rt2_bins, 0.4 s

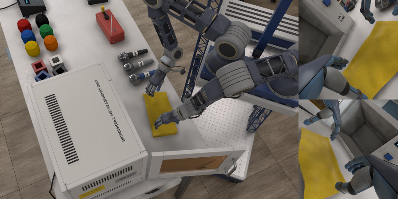R 308 -399 61, 28 -3 -96, 90 -34 27, 40, tips 13 15 104, 18 66 105, 3 68 105, -10 68 102. L 445 -291 51, -1 2 -100, -41 91 2, 81, tips 13 11 103, 18 -90 104, 3 -89 105, -10 -90 102. Camera 1101 -214 1395, -48 -13 -87, -34 94 5

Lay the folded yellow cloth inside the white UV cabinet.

0 119 119 123 116 100 171 117 128 128 128 128 129 128 128 128 128 128 128 128 128 128 128 128 128 128 0 128 128 128 128 128 128 128 128 128 128 128 128
